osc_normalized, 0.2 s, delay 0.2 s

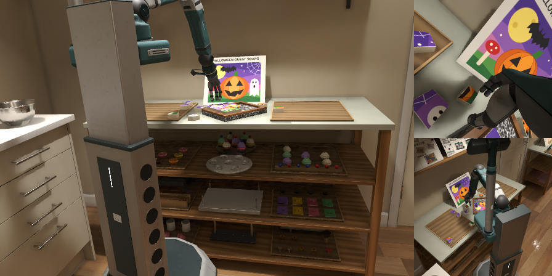R 616 36 63, -13 -10 -99, 97 17 -14, 54, tips 15 12 124, 21 81 125, 4 82 125. Base. Camera -831 -954 402, 77 56 -31, 57 -82 -6

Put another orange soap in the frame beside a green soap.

[-0.001, -0.004, 0.003, -0.007, 0.008, 0.014, -0.13, 0.000, 0.000, 0.000, 0.000, 0.000, 0.000, 0.000, 0.000, 0.000, 0.000, 0.000, 0.000]
